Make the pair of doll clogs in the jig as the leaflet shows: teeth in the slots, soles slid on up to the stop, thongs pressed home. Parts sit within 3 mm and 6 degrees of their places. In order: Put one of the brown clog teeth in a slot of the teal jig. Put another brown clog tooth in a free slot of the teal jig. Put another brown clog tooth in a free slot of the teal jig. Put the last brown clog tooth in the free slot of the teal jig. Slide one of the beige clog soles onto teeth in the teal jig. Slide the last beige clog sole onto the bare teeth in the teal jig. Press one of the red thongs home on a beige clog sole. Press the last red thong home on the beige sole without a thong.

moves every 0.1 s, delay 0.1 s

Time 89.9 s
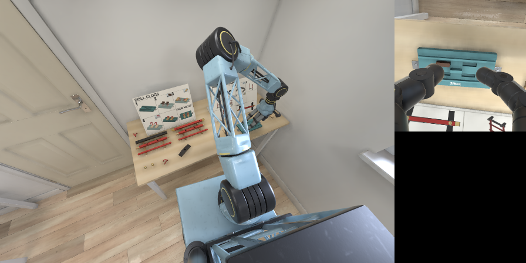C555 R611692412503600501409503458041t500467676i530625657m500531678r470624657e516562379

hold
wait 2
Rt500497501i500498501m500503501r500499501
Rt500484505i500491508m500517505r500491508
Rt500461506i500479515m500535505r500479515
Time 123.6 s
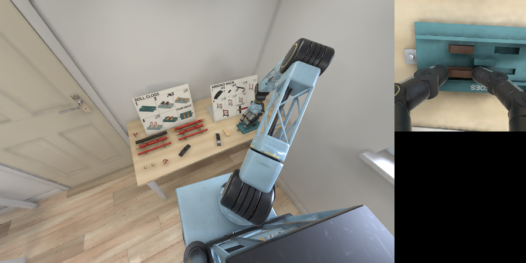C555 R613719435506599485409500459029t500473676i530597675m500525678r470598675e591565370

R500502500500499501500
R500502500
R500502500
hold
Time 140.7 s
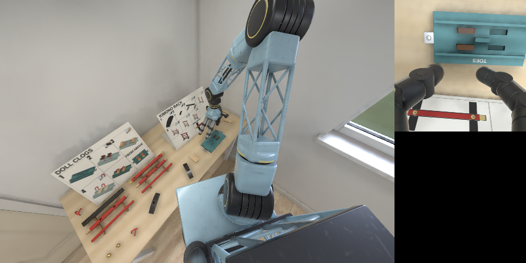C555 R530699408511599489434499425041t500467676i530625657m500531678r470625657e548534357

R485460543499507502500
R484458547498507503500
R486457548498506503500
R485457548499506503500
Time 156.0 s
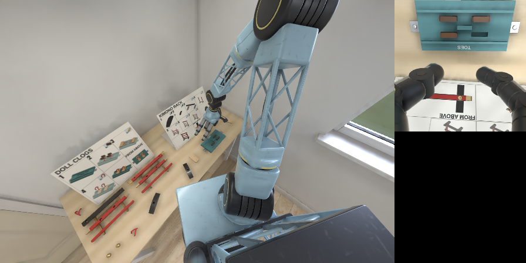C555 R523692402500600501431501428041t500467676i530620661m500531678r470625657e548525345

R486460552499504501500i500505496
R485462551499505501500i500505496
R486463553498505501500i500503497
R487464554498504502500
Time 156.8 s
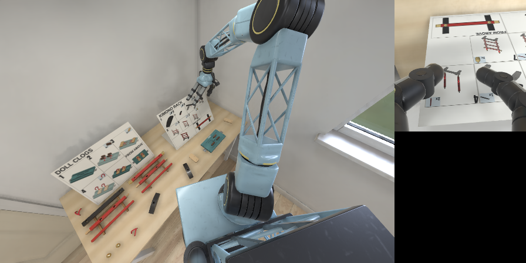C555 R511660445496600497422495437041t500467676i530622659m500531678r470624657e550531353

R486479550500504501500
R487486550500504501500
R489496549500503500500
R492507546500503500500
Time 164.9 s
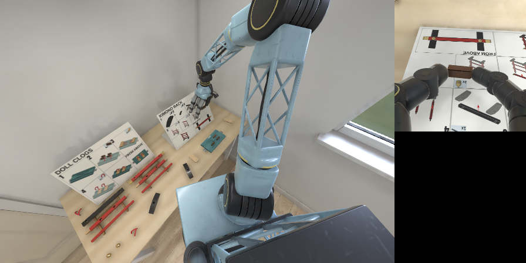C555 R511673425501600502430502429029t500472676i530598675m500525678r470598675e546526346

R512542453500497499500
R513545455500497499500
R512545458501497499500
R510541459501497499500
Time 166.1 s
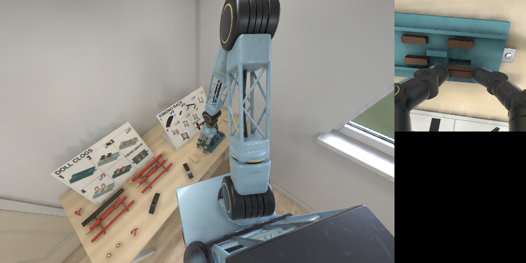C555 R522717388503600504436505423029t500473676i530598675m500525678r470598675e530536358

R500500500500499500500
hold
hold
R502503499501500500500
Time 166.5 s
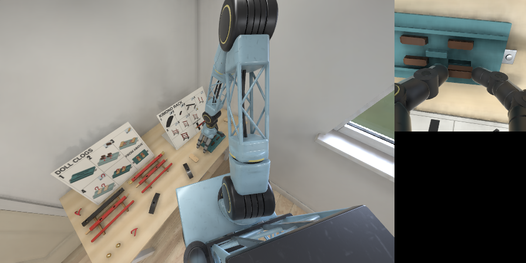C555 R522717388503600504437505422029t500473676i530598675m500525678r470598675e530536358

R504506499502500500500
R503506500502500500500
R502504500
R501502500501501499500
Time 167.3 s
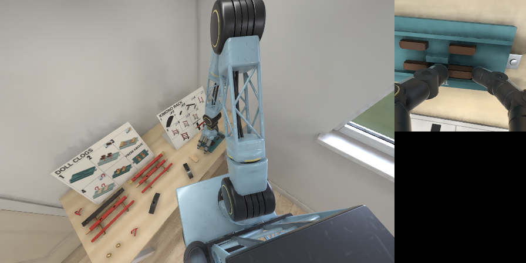C555 R523720388504600507436508423029t500473676i530598675m500525678r470598675e524537359

hold
R499501500
R498503500
R498504500
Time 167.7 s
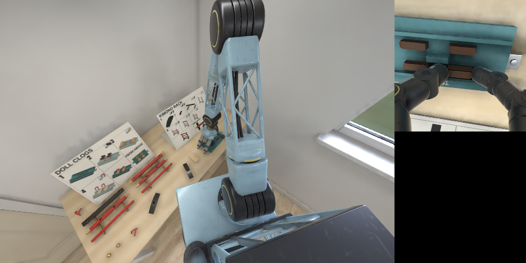C555 R523720388504600507436508423029t500473676i530598675m500525678r470598675e523538359

R500503500
hold
R500500500
R500500500
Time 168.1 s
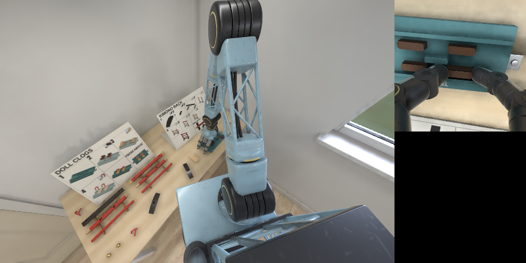C555 R522721388504600507436508423029t500473676i530598675m500524678r470598675e522538360

hold
hold
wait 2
Rt500504499i500499500m500495499
Rt500501500i500499500m500498500
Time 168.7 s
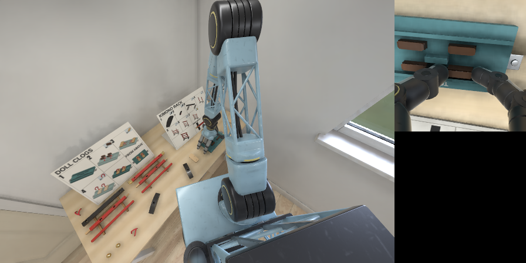C555 R522721388504600507436508423029t500472676i530598675m500524678r470598675e522538360

Rt500499500i500501500m500501500
Ri500501500
Rt500499500m500501500
Rt500499500m500501500
Rt500497500m500504500
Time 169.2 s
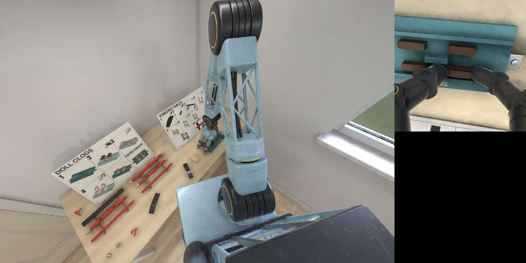C555 R523721388504600507436508423031t500471676i530598675m500525678r470598675e523538360

Rt500496500m500506500
Rt500497500m500506500
hold
Rm500503501
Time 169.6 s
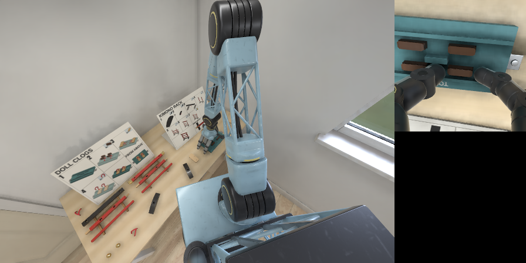C555 R523721388504600507436508423038t500468676i530598675m500529677r470598675e522538360

R500500499
hold
R499499499
hold
R500496500m500501500
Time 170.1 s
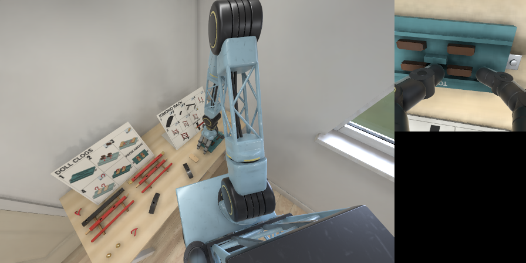C555 R522720388504600507436508423041t500467676i530598675m500531678r470598675e522538360

R500493500i500513493m500499500r500513493
R500485499i500518489r500518489
R499479499i500517489r500516490
R500475499499500500500i500514490r500514490
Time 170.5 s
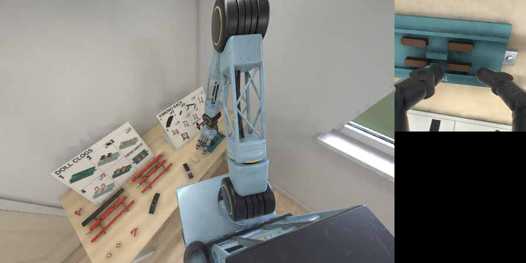C555 R522716387504600507436508423041t500467676i530612667m500531678r470611667e525535357

R500476499i500509493r500510492
R501480500i500506495r500507494
R501485500
R501492500i500502498
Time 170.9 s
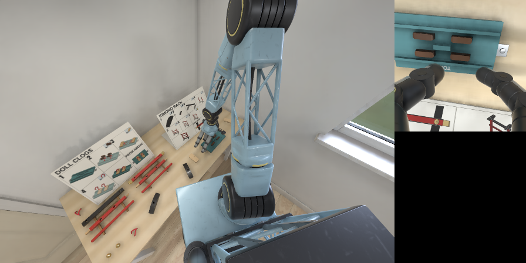C555 R522707387504600506437508423040t500467676i530623658m500531678r470623658e533528350

R501497500r500501499
hold
hold
hold
B496500500
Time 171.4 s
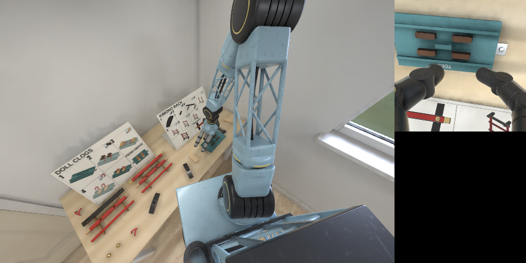C555 R523705387504600506437507423040t500467676i530625657m500531678r470624657e535527348

B484500500
B468500500
B455500500
B449500500
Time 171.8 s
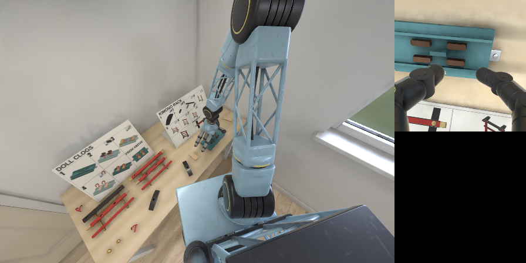C555 R523706387504600506436507423040t500467676i530625657m500531678r470625657e535527347

B451500500
B461500500
B476500500
hold
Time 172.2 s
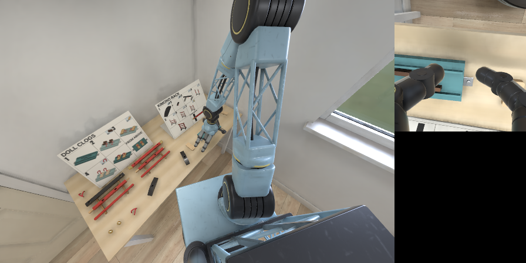C554 R522705387504600506437507423040t500467676i530625657m500531678r470625657e535527349

hold
hold
hold
hold
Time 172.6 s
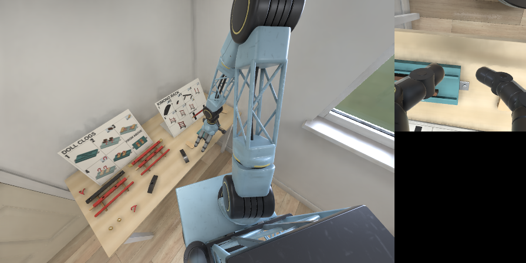C555 R523705387504600506437507423040t500467676i530625657m500531678r470625657e535527348

Rt500492502m500507502
Rt500474506m500526505
Rt500456504m500543503
Rt500453499m500543499
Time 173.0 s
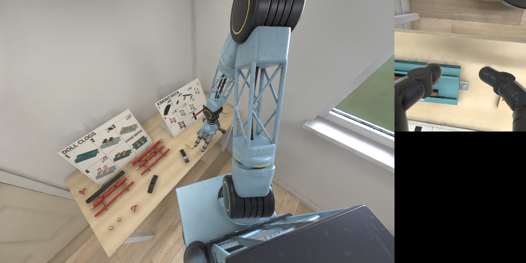C555 R522705387504600506437507423058t500459679i530625657m500540681r470625657e535527348

Rt500462494m500535495
Rt500479494
Rt500490496m500509497
hold
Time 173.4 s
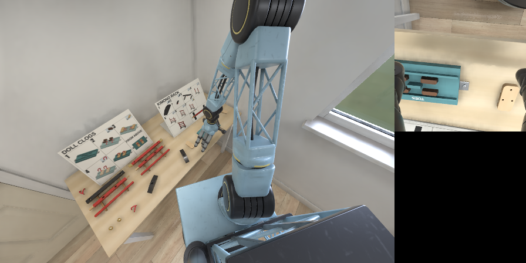C555 R522705387504600506437507423152t500412678i530625657m500588679r470625657e535527348

R499500500t500499499m500499499
R493500500499501501500t500503500m500495500
R485501499499502501500t500507500m500492500
R476501500498504502500t500509500m500491500
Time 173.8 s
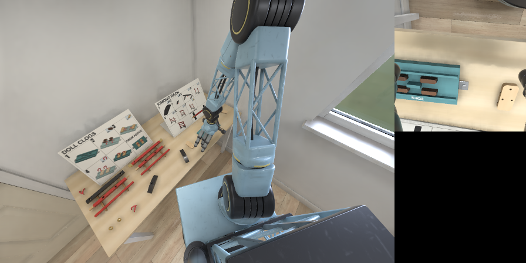C555 R521705387504600505436507423152t500410676i530625657m500588678r470625657e535527348

R468501500496506503500t500510500m500491500
R459502500495509505500t500509500m500490500
R452503499494511506500t500507500m500490500
R449503499494511507500t500506499m500489500
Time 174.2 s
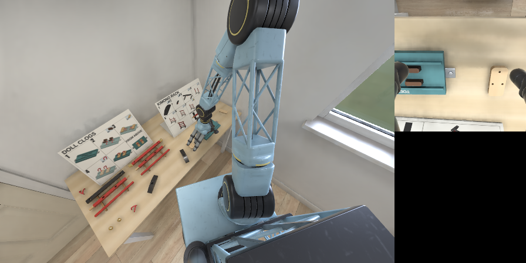C555 R508706387500600501429500429130t500422677i530625657m500575678r470625657e534529351

R451504499494511507500t500506499m500489500
R459509499495509506500t500507499m500489500
R467515499496506505500t500508500m500489500
R480520500498503503500t500508500m500489500
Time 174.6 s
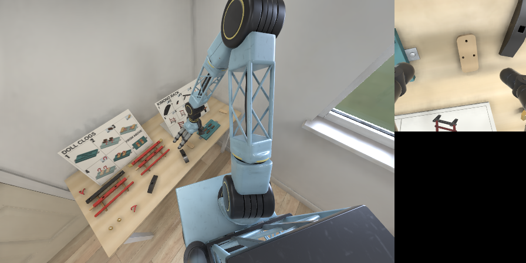C555 R488708386492599493420489442109t500429676i530625657m500562678r470625657e532535358

R492522500t500509500m500489500
R497517500t500509500m500489496
R499511501501500501500t500509500m500489490
R500505500t500509500m500489486
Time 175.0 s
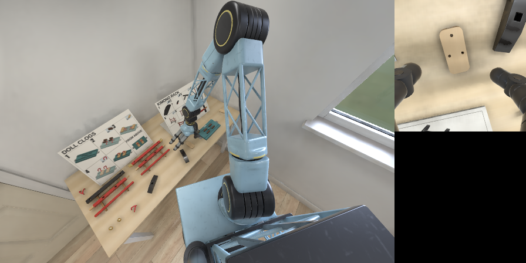C555 R483716386489599491418486444086t500438676i530625657m500548677r470625657e528542365

Rt500509500m500490487
Rt500509498m500496493
Rt500510493m500497496
Rt500511488
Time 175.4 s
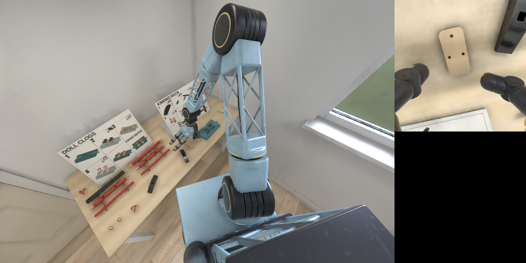C555 R483718386489599492418486444062t500449676i530625657m500534662r470625657e528543365

Rt500511485
Rt500505491
Rt500502495
Rt500501497
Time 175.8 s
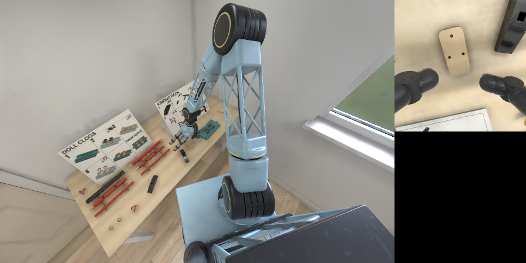C555 R483718386488599492418486444047t500463660i530625657m500533660r470625657e528543365

Rt500502498
Rt500500502m500497499
Rt500503502i500495504m500492497r500495504
Rt500501500i500500501m500501500r500501500
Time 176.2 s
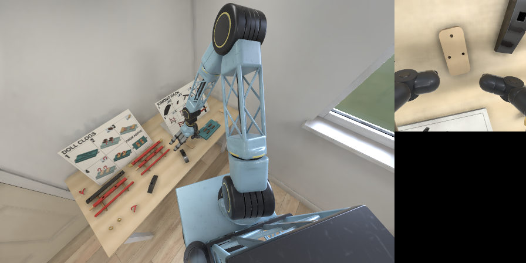C555 R483718386488599492418486444045t500464658i530625657m500532660r470625657e528543365

Rt500503497i500499501m500498499r500499501
Rt500500499i500503498m500504502r500503498
hold
Rt500499500
Rm500501500
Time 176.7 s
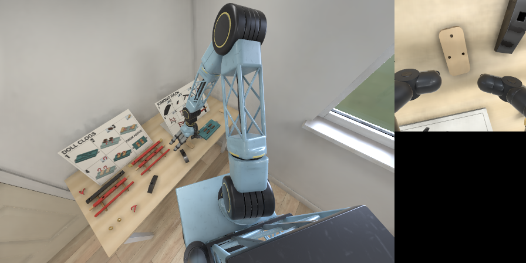C555 R483718386488599492418486444042t500466658i530625657m500531660r470625657e528543365

hold
hold
R501508498
R502515497
R503521498
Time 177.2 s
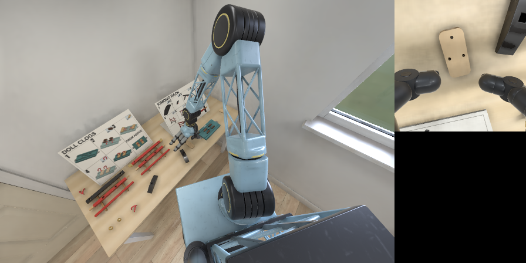C555 R483720386488599492418486444044t500465658i530625657m500532660r470625657e527543366

R502520500
R501516500
R500510499
R501505499
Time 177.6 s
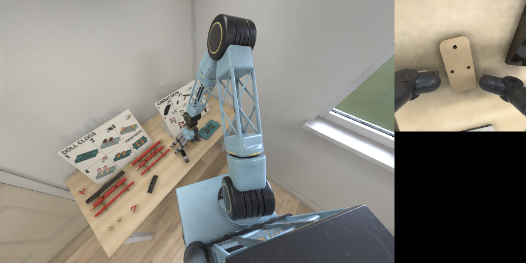C555 R483727385488599492418486444044t500465658i530625657m500532660r470625657e525549371

hold
hold
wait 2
Rt500505500m500497500
R500499500t500509500m500493500
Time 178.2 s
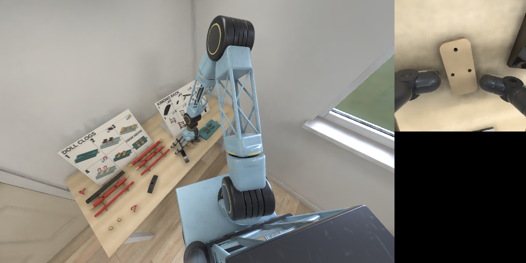C555 R484728385488599492418486444044t500465658i530625657m500532660r470625657e524550371

Rt500511500m500490500
R500499500t500500499m500499500
Rt500500499i500497503m500498499r500497503
Rt500500499i500495504m500498499r500495504
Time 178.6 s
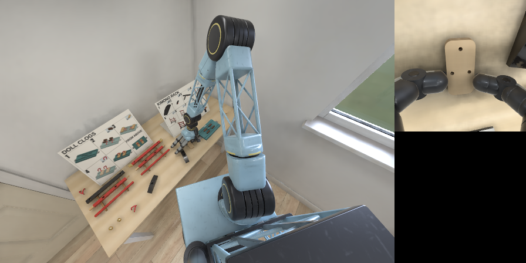C555 R484728385488599492418486444030t500472657i530625657m500526660r470625657e524550371

Ri500494505r500494505
Rt500500501i500502498m500500501r500502498
R500499500t500503501m500497501
R500496499t500504501m500496501
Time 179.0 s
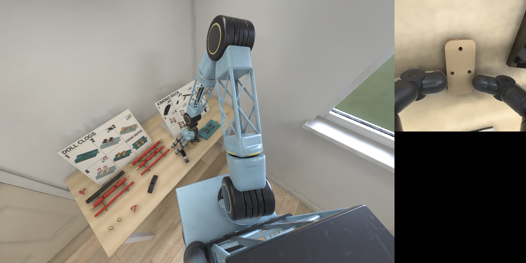C555 R484728385489599492418486444028t500473657i530622660m500524660r470622660e524550371

R500491499500501500500t500501500i500502498m500499500r500502498
R500486500500504500500t500502499i500498502m500497498r500498502
R501483500500509500500t500501500i500501499m500499500r500501499
R501484500500516500500t500499500m500499500
